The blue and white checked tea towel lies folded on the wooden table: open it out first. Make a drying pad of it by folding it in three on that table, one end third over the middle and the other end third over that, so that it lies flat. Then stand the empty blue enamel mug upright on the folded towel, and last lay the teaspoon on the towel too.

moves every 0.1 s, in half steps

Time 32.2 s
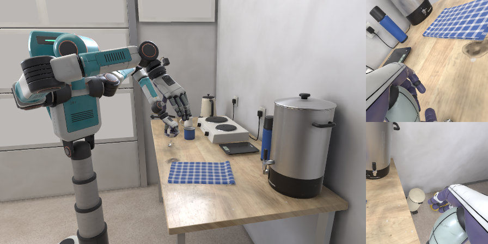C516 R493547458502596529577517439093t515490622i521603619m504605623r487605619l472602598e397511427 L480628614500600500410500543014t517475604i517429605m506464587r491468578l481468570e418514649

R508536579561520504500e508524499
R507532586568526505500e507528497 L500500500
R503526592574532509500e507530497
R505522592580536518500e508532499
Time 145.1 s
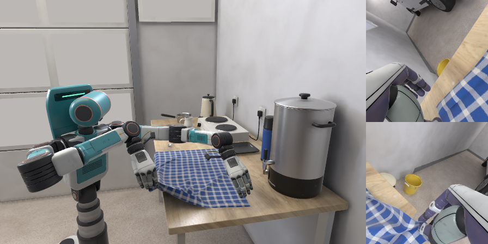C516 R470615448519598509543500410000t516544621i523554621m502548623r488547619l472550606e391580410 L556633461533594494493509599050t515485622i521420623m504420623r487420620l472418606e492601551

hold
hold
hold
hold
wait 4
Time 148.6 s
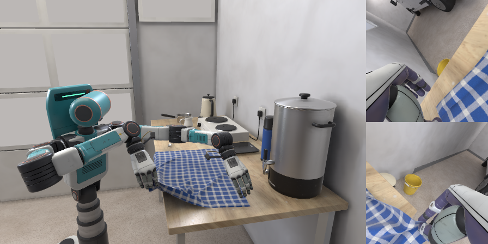C516 R470615448519598509543500410000t516544621i523554621m502548623r488547619l472550606e391580410 L556633461533594494493509599050t515485622i521420623m504420623r487420620l472418606e492601551

hold
hold
hold
hold
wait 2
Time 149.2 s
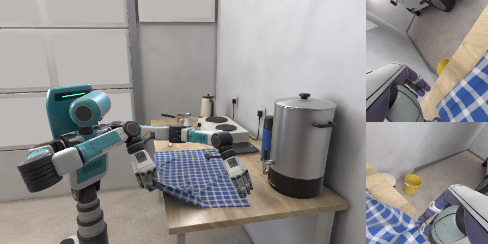C516 R470615448519598509543500410000t516544621i523554621m502548623r488547619l472550606e391580410 L556633461533594494493509599050t515485622i521420623m504420623r487420620l472418606e492601551

hold
hold
hold
hold
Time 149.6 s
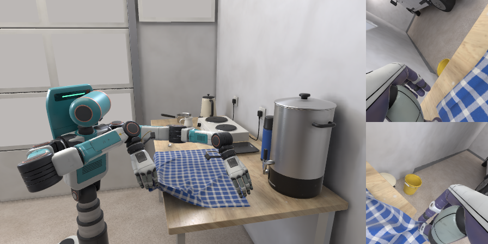C516 R470615448519598509543500410000t516544621i523554621m502548623r488547619l472550606e391580410 L556633461533594494493509599050t515485622i521420623m504420623r487420620l472418606e492601551

hold
hold
hold
hold
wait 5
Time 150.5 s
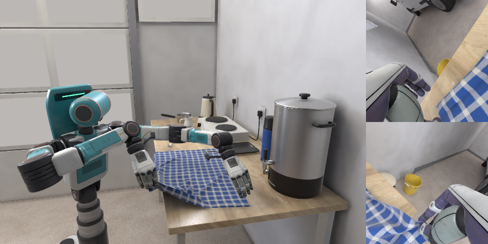C516 R470615448519598509543500410000t516544621i523554621m502548623r488547619l472550606e391580410 L556633461533594494493509599050t515485622i521420623m504420623r487420620l472418606e492601551

hold
hold
hold
hold
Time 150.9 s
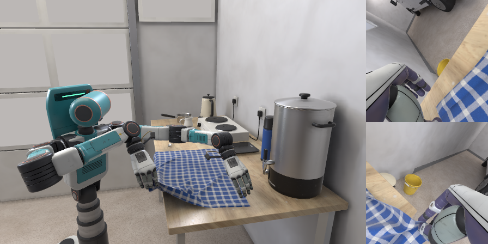C516 R470615448519598509543500410000t516544621i523554621m502548623r488547619l472550606e391580410 L556633461533594494493509599050t515485622i521420623m504420623r487420620l472418606e492601551

hold
hold
hold
hold
hold
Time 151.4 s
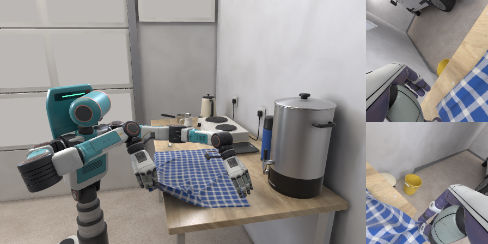C516 R470615448519598509543500410000t516544621i523554621m502548623r488547619l472550606e391580410 L556633461533594494493509599050t515485622i521420623m504420623r487420620l472418606e492601551

hold
hold
hold
hold
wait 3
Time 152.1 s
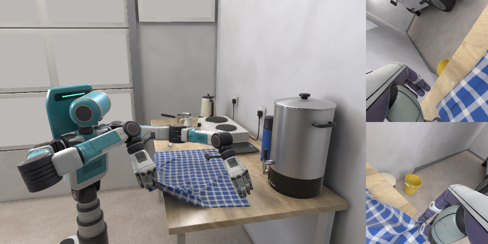C516 R470615448519598509543500410000t516544621i523554621m502548623r488547619l472550606e391580410 L556633461533594494493509599050t515485622i521420623m504420623r487420620l472418606e492601551

hold
hold
hold
hold
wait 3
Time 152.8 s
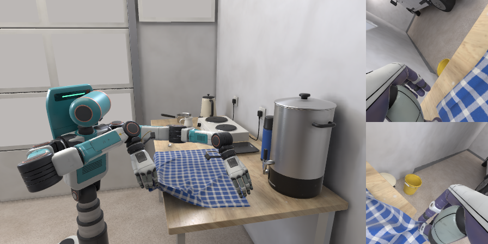C516 R470615448519598509543500410000t516544621i523554621m502548623r488547619l472550606e391580410 L556633461533594494493509599050t515485622i521420623m504420623r487420620l472418606e492601551

hold
hold
hold
L456496499496502511500i500502500m500502500r500502500l500502500
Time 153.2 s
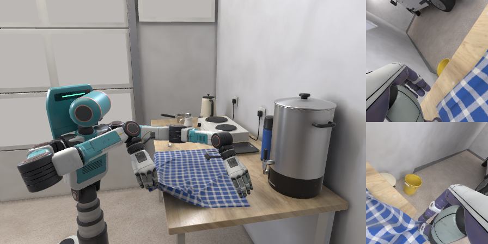C516 R470615448519598509543500410000t516544621i523554621m502548623r488547619l472550606e391580410 L555633461532595493493509599050t515485622i521420623m504420623r487420620l472418606e492601551

L411496497494502520500t500497500i500505500m500505500r500505500l501505501
L395496500493502525500m500505500r500505500l500503501
L397498499491502526500t500497500i500505500m500505500r500505500
L403506498495504524500t500498500i500504500l500503501
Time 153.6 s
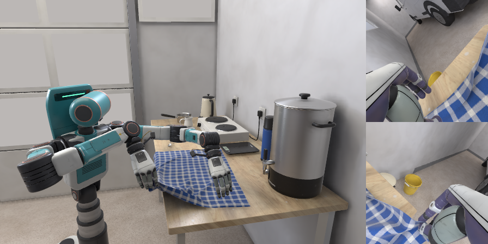C516 R470615448519598509543500410000t516544621i523554621m502548623r488547619l472550606e391580410 L532633459515598487493514599041t515482622i521426623m504426623r487426620l472422607e492604561

L410510498498504520500t500498500e500506526
L416514497498502520500t500497500
L427514497499502518500t500499500i500501500m500501500l500501500
L450522491500502511500t500492498i500505499m500503499
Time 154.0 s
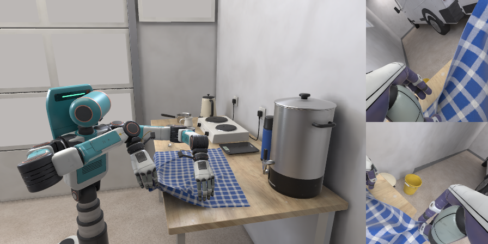C516 R470615448519598509543500410000t516544621i523554621m502548623r488547619l472550606e391580410 L514636458502599486493514599037t515480622i521428623m504427623r487427620l472425608e492606566

L477526486t500498500i501500500m500500499
L492522482t500496500i500501500m500501500
L502512480t500502501i500497500m500499500
L505506476i500498500
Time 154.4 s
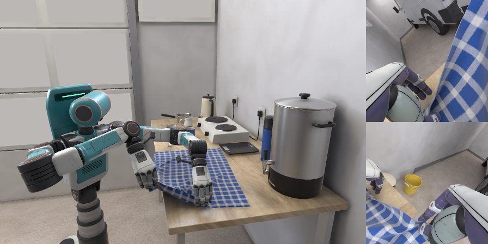C516 R470615448519598509543500410000t516544621i523554621m502548623r488547619l472550606e391580410 L513640454501599486493514599033t515476621i521428623m504428623r487427620l472425607e492608563

L507504477m500499500
L514504481499500498500
L520504487500498496500
L522504490500498491500
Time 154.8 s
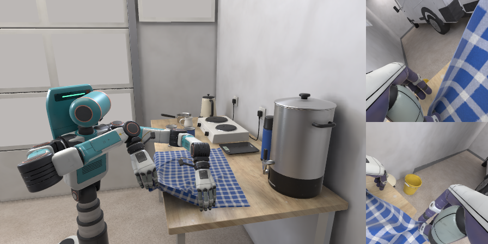C516 R470615448519598509543500410000t516544621i523554621m502548623r488547619l472550606e391580410 L517641450503599487493514599035t515477622i521427623m504428623r487427620l472425607e492609558

L526504495500498489500
L531502497500500489500
L534502498502500488500
L535500500501498487500
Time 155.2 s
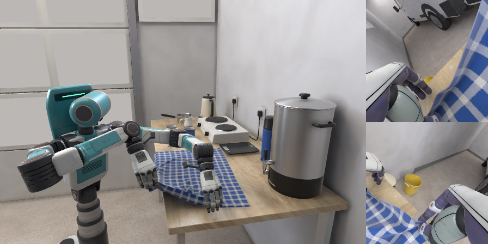C516 R470615448519598509543500410000t516544621i523554621m502548623r488547619l472550606e391580410 L524642450512599487494513599035t515477622i521427623m504428623r487427620l472425607e492609556

L538500501500496485500e500488500
L538500503501498487500e499490498
L538500503499498487500
L538502501500498489500
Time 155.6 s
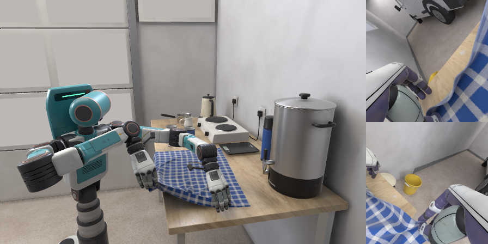C516 R470615448519598509543500410000t516544621i523554621m502548623r488547619l472550606e391580410 L533643450522597488493514599035t515477622i521427623m504428623r487427620l472425607e492607555

L538500501502498488500
L537498499502498488500
L537498499500498489500
L539498500500498489500
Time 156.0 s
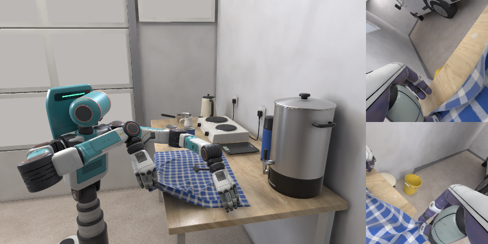C516 R470615448519598509543500410000t516544621i523554621m502548623r488547619l472550606e391580410 L542643450529595489493514599035t515477622i521427623m504428623r487427620l472425607e491607552

L538500501500500489500
L537498499500500489500
L537500499500498489500
L539500500500498491500
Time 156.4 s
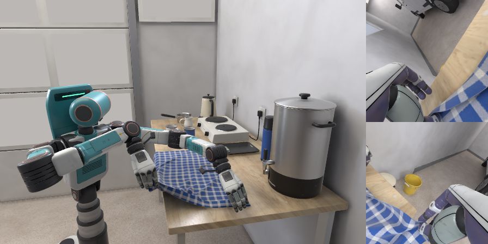C516 R470615448519598509543500410000t516544621i523554621m502548623r488547619l472550606e391580410 L551643450537592489493514599035t515477622i521427623m504428623r487427620l472425607e491607549

L539500498500498491500
L539498498500498489500
L535498500500500489500
L520498502501500493500
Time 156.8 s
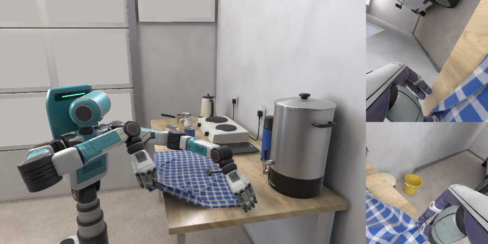C516 R470615448519598509543500410000t516544621i523554621m502548623r488547619l472550606e391580410 L559643450543590490494514599035t515477622i521427623m504428623r487427620l472425607e490607543

hold
L500498500
hold
hold
hold
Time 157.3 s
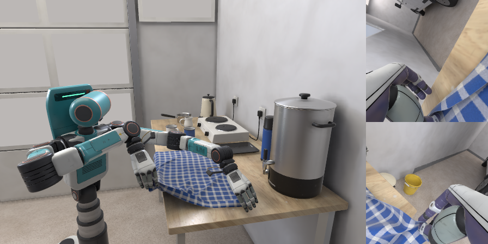C516 R470615448519598509543500410000t516544621i523554621m502548623r488547619l472550606e391580410 L560643450543590490494514599035t515477622i521427623m504428623r487427620l472425607e490607543

hold
hold
hold
hold
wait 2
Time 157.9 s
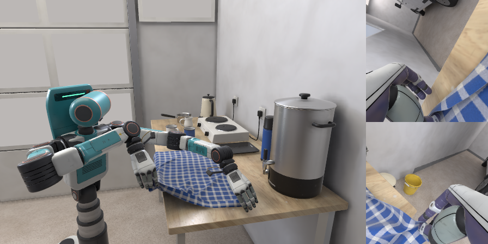C516 R470615448519598509543500410000t516544621i523554621m502548623r488547619l472550606e391580410 L560643450543590490494514599035t515477622i521427623m504428623r487427620l472425607e490607543

hold
hold
hold
hold
